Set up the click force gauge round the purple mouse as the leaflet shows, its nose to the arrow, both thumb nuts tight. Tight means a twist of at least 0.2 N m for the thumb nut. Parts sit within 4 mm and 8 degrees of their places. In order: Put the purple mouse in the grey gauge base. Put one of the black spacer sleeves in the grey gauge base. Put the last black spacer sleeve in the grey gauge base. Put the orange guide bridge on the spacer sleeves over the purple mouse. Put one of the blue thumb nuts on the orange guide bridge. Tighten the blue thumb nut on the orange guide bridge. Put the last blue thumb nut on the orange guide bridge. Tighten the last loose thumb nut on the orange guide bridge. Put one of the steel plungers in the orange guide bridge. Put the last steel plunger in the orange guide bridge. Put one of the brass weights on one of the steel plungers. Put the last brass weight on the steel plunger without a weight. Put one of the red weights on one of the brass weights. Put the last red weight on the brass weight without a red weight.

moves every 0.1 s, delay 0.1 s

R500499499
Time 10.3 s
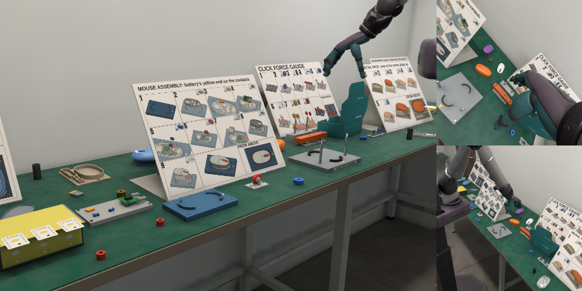C515 R601531582500600500415500553096t515488623i521606624m504606625r487607622l472604602e661406536

hold
Ri501500500r500489501l500498501
Ri502500500m501500500r500458494l502476507
Ri502500500m502500500r502437467l506446496
R501500499r503449447l507439468
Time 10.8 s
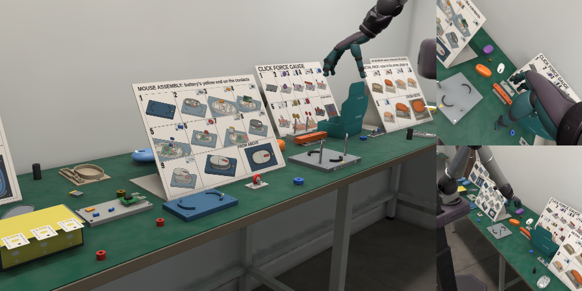C515 R601531582500600500415500553096t515488623i522605624m504606625r487577620l473589608e660406535

Rr502477457l505461455
Rl501489465
Rr500500496l500501484
Rr500500498l500501494
Rr500501495l501500497 B501503498
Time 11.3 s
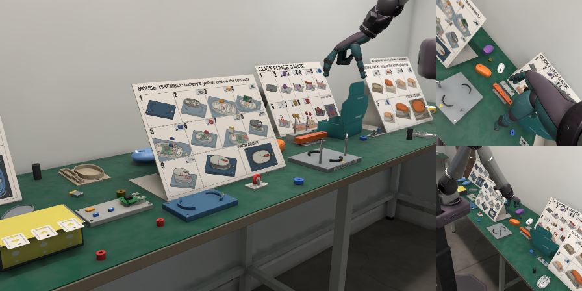C515 R601531582500600500415500553096t515488623i523606624m506606625r490540571l478539562e661406536

Rr500501496 B505511493
Rr500500498 B510522486
Rr500500499 B515533478
B520543472
B523551467
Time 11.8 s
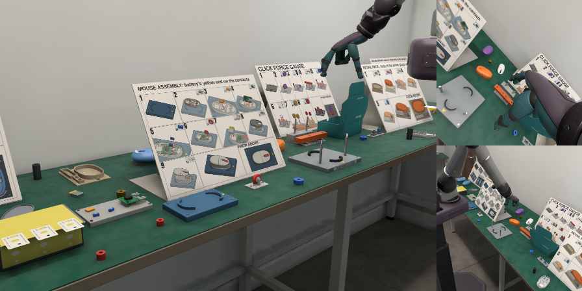C515 R597531578500600500418500557096t515488623i523606624m506606625r490540566l479539560e655406530

B526556464
B528559461
B529560460
B528560461
B527557463
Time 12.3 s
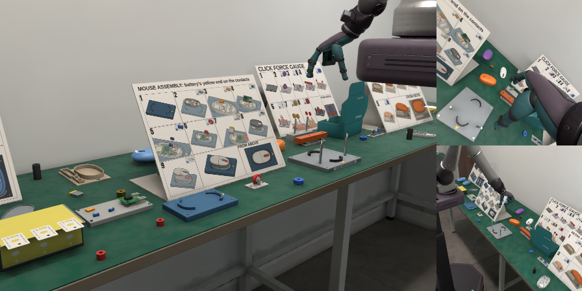C515 R580531567500600500427500569096t515488623i523606624m506606625r490540566l479539560e630406510

B524552466
B521545470
B517536476
B512526483
B506515490
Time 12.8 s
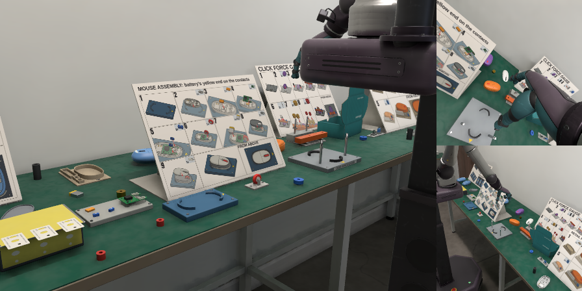C515 R568531561500600500435500576096t515488623i523606624m506606625r490540566l479539560e612406499

hold
hold
hold
hold
hold
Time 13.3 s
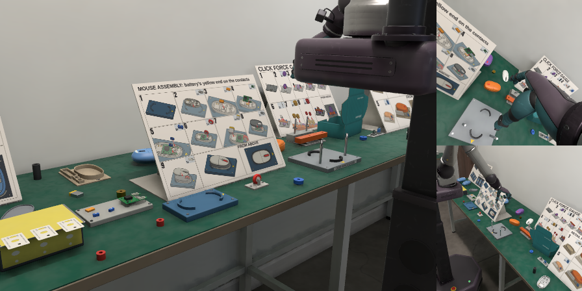C515 R569531561500600500435500576096t515488623i523606624m506606625r490540566l479539560e611406498

hold
hold
hold
R492502506t500509501i500488501m500491500
R483505514t500512501i500485501m500488500
R468510527500502500500t500513501m500488500
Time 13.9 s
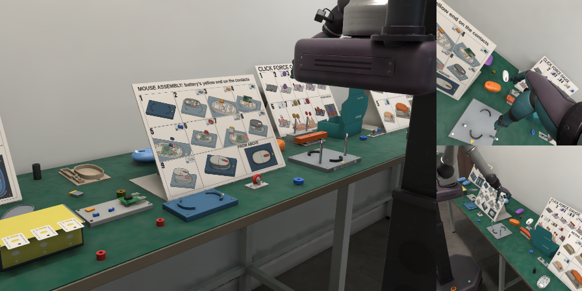C515 R568531561500600500435500576096t515490624i523602625m506604625r490540566l479539560e611406499

R457515536500506500500t500505500m500495500
R449518542500514500500t500502500m501500500e512546547
R446518544500524500500t500506500i500497500m500497500r500500499l500500499e514556551
R443518545501531500500t500502500i500499500m500499500r501500500e499560554
R439519546501536500500t500507500i500497500m500496500r500500499e476558556
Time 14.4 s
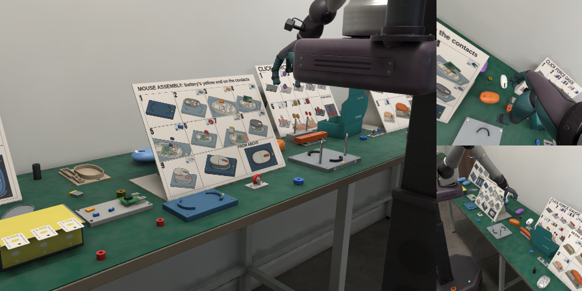C515 R549539577500600499449501586072t515504624i523589625m506592625r490540566l479539559e612424519

R434522543502538500500t500499500i501501500m500498500r500500501e452554555
R430524537501539500500l500500501e433551550
R428528527501540500500e420550542
R427531518501540500500i500501500e411553533
R431535510501538499500
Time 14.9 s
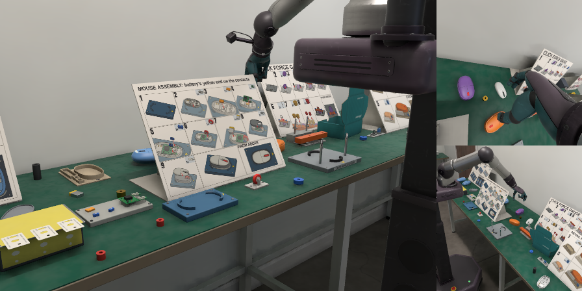C515 R525547592499600499494501600071t515504624i524590625m506590625r490540567l479539560e594441536

R439539506501535499500
R454547502501533499500
R470557500501532499500
R484555499501527499500
R493545499501520500500
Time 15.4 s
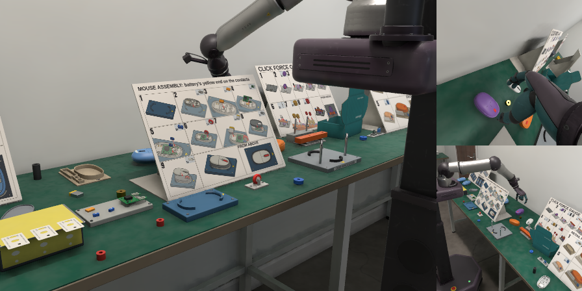C515 R502565596500600499543501590072t515504624i524590625m506590625r490540567l478539560e561464542

R498528499501512500500
R500514499
hold
hold
hold
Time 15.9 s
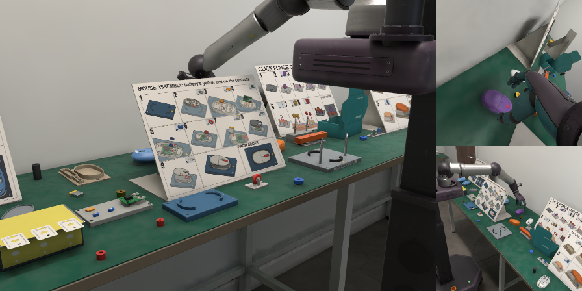C515 R500577596500600500559500581072t515504624i524590625m506590625r490540567l478539560e552476541

hold
hold
R502498499
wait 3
R501503499
R502506498
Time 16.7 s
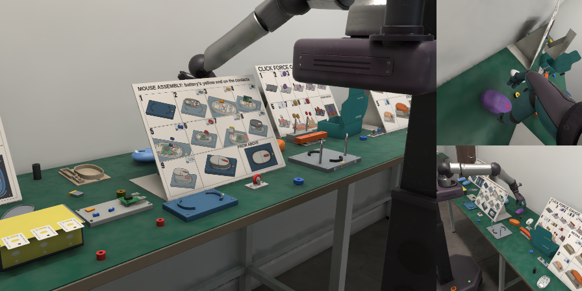C515 R500577596500600500559500581072t515504624i524590625m506590625r490540567l478539560e552476541

R503509497501501500500
R503511497
R502517497
R502523498
R501526499
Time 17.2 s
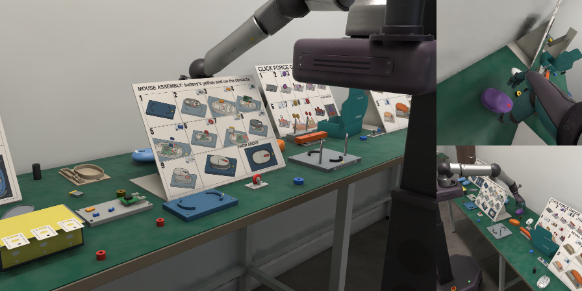C515 R500581595500600501560500580072t515504624i524590625m506590625r490540567l478539560e552478541

R501524500
R501520499
R501515499
R501509499
hold
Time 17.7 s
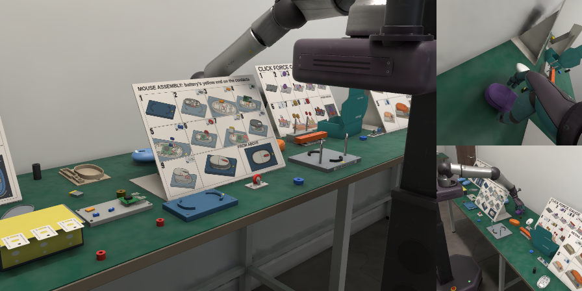C515 R501591595500600500560500580072t515504624i524590625m506590625r490540567l478539560e549485539

hold
R500500499
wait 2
Rt500505500i500495500m500495500
hold
Rt500505500i500495500m500495500
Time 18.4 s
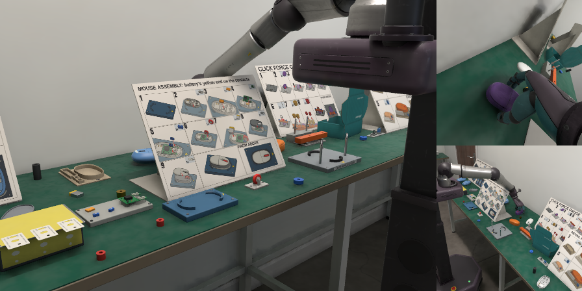C515 R501592595500600501560500580070t515504624i524589625m506589625r490540567l478539560e549486539

Rt500504500i500495500m500495500
Rt500504500i500495500m500495500
Rt500504500i500495500m500495500
Rt500504500i500495500m500495500
Rt500501500i500499500m500499500
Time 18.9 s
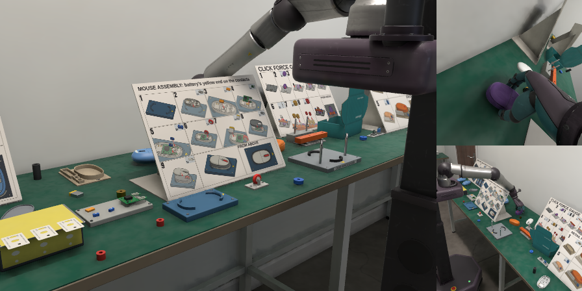C515 R501592595500600501560499580055t515511624i524581625m506581625r490540567l478539560e549486539

Rt500507500i499497500m500498499r500500498l500501499
Rt501514499i499495500m500495499r500500497l501500497
Rt501519498i499492499m500492498
Rt501517498r500500497l501501497
R501494500t501518497i500490498m500490498r500500497l501501497
R501484500i500490499r500500497
